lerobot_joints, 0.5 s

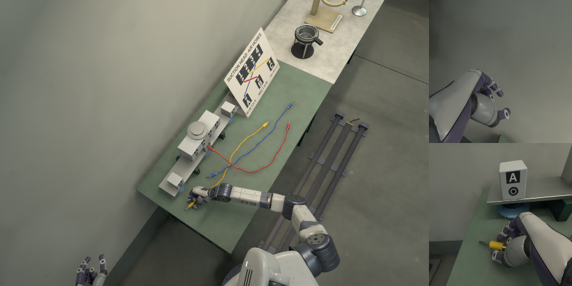R joints 36 16 -61 77 50 -32 44, 552 98 14, -17 66 -73, 97 25 0, 10, tips 16 29 125, 15 65 126, 6 44 74, -10 40 66, -21 39 59. L joints -37 71 99 142 70 -90 121, 363 434 568, 89 -30 -33, -31 -95 2, 15, tips 15 -25 124, 15 -68 125, 6 -44 74, -10 -40 66, -21 -39 60. Torso joints 749. Base. Camera 86 80 1549, 42 -14 -90, -44 -89 -7
{"right_j1.pos": 36.1, "right_j2.pos": 16.1, "right_j3.pos": -61.2, "right_j4.pos": 77.4, "right_j5.pos": 49.7, "right_j6.pos": -31.5, "right_j7.pos": 44.1, "right_grip.pos": 11, "right_thumb_x.pos": 16.3, "right_thumb_y.pos": 29.3, "right_thumb_z.pos": 124.8, "right_index_x.pos": 15.4, "right_index_y.pos": 65.3, "right_index_z.pos": 125.5, "right_middle_x.pos": 5.8, "right_middle_y.pos": 43.7, "right_middle_z.pos": 74.2, "right_ring_x.pos": -9.8, "right_ring_y.pos": 39.7, "right_ring_z.pos": 65.9, "right_little_x.pos": -21.4, "right_little_y.pos": 38.7, "right_little_z.pos": 59.2, "left_j1.pos": -37.3, "left_j2.pos": 71.3, "left_j3.pos": 99.5, "left_j4.pos": 141.8, "left_j5.pos": 70.4, "left_j6.pos": -90.2, "left_j7.pos": 120.6, "left_grip.pos": 16, "left_thumb_x.pos": 15.1, "left_thumb_y.pos": -25.4, "left_thumb_z.pos": 124.4, "left_index_x.pos": 15.2, "left_index_y.pos": -67.7, "left_index_z.pos": 125.3, "left_middle_x.pos": 6.3, "left_middle_y.pos": -43.7, "left_middle_z.pos": 74.1, "left_ring_x.pos": -10.0, "left_ring_y.pos": -40.3, "left_ring_z.pos": 66.2, "left_little_x.pos": -21.3, "left_little_y.pos": -39.0, "left_little_z.pos": 59.7, "t1.pos": 749.4, "forward.pos": 0.0, "left.pos": 0.0, "turn_left.pos": 0.0}

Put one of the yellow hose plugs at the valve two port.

{"right_j1.pos": 36.0, "right_j2.pos": 15.9, "right_j3.pos": -61.3, "right_j4.pos": 77.0, "right_j5.pos": 49.7, "right_j6.pos": -31.3, "right_j7.pos": 43.8, "right_grip.pos": 0, "right_thumb_x.pos": 14.4, "right_thumb_y.pos": 36.7, "right_thumb_z.pos": 124.9, "right_index_x.pos": 15.5, "right_index_y.pos": 57.7, "right_index_z.pos": 125.8, "right_middle_x.pos": 5.7, "right_middle_y.pos": 43.7, "right_middle_z.pos": 74.4, "right_ring_x.pos": -9.9, "right_ring_y.pos": 39.7, "right_ring_z.pos": 65.9, "right_little_x.pos": -21.1, "right_little_y.pos": 38.6, "right_little_z.pos": 59.2, "left_j1.pos": -37.4, "left_j2.pos": 71.3, "left_j3.pos": 99.4, "left_j4.pos": 141.8, "left_j5.pos": 70.3, "left_j6.pos": -90.1, "left_j7.pos": 120.6, "left_grip.pos": 16, "left_thumb_x.pos": 14.6, "left_thumb_y.pos": -25.4, "left_thumb_z.pos": 124.0, "left_index_x.pos": 14.9, "left_index_y.pos": -68.1, "left_index_z.pos": 125.3, "left_middle_x.pos": 6.2, "left_middle_y.pos": -43.6, "left_middle_z.pos": 74.2, "left_ring_x.pos": -10.0, "left_ring_y.pos": -40.4, "left_ring_z.pos": 65.8, "left_little_x.pos": -20.7, "left_little_y.pos": -38.9, "left_little_z.pos": 59.3, "t1.pos": 749.3, "forward.pos": 0.0, "left.pos": 0.0, "turn_left.pos": 0.0}
